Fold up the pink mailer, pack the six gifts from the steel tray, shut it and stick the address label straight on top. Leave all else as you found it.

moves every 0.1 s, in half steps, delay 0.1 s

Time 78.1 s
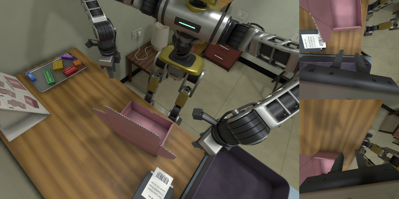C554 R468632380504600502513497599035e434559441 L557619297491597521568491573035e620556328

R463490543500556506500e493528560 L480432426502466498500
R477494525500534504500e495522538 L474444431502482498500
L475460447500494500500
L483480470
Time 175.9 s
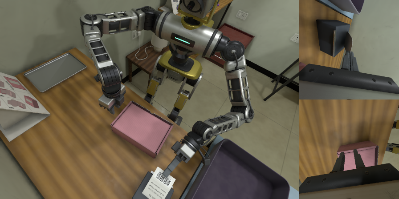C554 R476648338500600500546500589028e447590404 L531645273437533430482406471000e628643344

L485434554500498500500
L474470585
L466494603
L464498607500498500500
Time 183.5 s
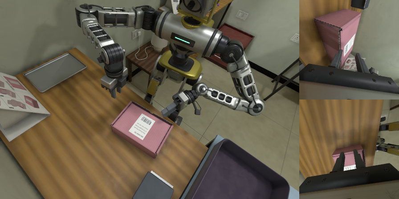C554 R476637353498600498549503587028e440587415 L532651339421533448476406476040e645644357

R500500500
hold
hold
Le500518520
Le497536544
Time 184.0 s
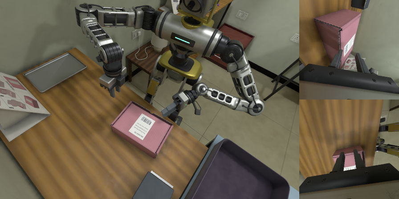C554 R475637354498600498549503587028e439587417 L532651339422533448476406476040e645644357

R500500500 Le495544558
Le491542560
Le487542564
Le481542566
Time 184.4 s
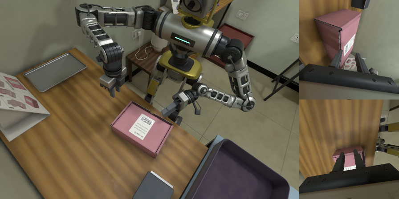C554 R475637354498600498549503587028e439587416 L532651339421533448476406476040e644652368

Le478540569
Le474538571
Le468534573
Le464530573
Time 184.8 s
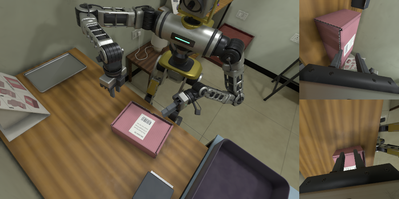C554 R475637354498600498549502587028e439587416 L532651339421533448476406476040e640660382

Le460526573
Le454524573
Le448520573
R516506490 L514492482500504500500e478508520
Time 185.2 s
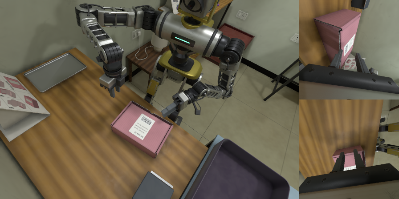C554 R475637354498600498549503587028e439587416 L532651339421533448476406476040e631666398

R547516469e523496457 L535474451500516500500e541484435
R571524452500502502500 L554462429500524500500e585456380
R579524448 L560456423500526500500
R579524450 L558456427500526500500
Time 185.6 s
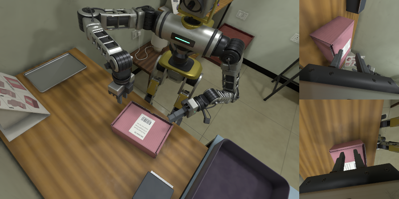C554 R486641347498600498550503587028e444587408 L540646328416533458473406479040e637663389

R579524450 L558456427500526500500e576410420
R579526448 L556458429500522502500e549428443
R577528450 L549460437500520502500e525450455
R563536461498502498500 L533472457500514502500e509472470
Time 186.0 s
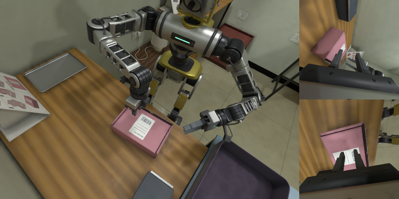C554 R503646336498600498550503587028e456589394 L552637312410533473470406485040e653646371

R541544475 L516486482e500490488
R520546488 L502496496502502500500
R506538494
R500532498 L500502502
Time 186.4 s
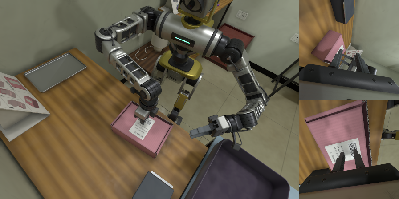C554 R511655331498600498551503586028e465593387 L555634308408533477469406486040e655642367

R500524500 L500502502
R500518500
R500514500
R500512502
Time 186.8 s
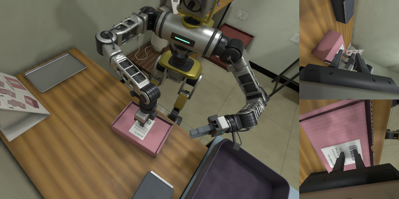C554 R511660331498600497551503586028e465596387 L555634308408533477469406486040e655642367

R500518502
R500520500
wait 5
L500500496
hold
hold
hold
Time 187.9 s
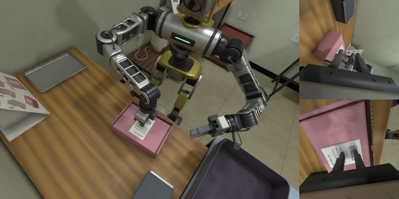C554 R511660331498600497551503586028e465596386 L556634308408533477470406486040e655642367

R500508502
R498490502
R492456506
R480424514
R455432531 L500500500
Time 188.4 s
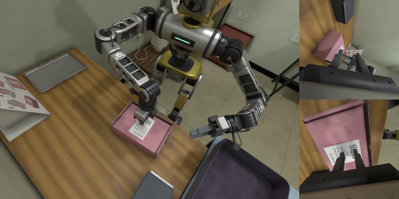C554 R510654332498600497551503586028e464594387 L555634308408533477470406485040e655642367

R431460548
R417478556
R415482558
R415482558
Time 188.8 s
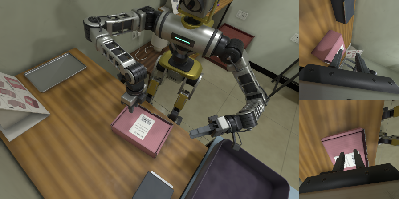C554 R495645342498600497551503586028e452589398 L555634308408533478470406486040e655642367

R417482556
R427484548
R439488539
R465494523e485492532
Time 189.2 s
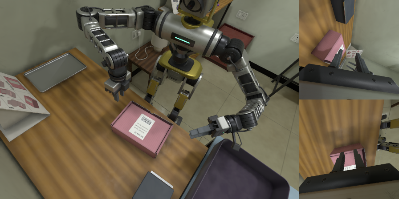C554 R478641353499600497551503586028e440588413 L555634308408533478470406486040e654642367

hold
hold
hold
hold
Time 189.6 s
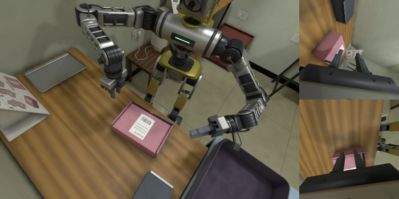C554 R475641355498600497551503586028e438587418 L555634308408533477470406485040e654642367

hold
hold
hold
hold
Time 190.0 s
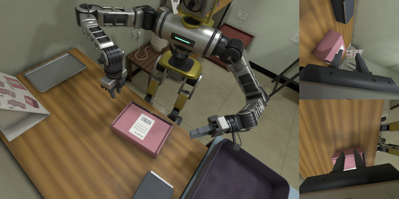C554 R475641355498600497551503586028e438587417 L555634308408533477470406486040e655642367

hold
hold
hold
hold
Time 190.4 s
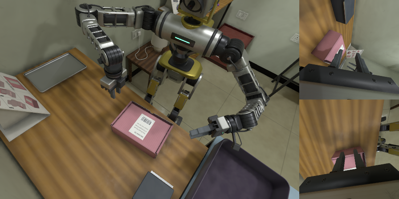C554 R475641355498600497551503586028e438587417 L555634308408533477469406486040e655642367

done
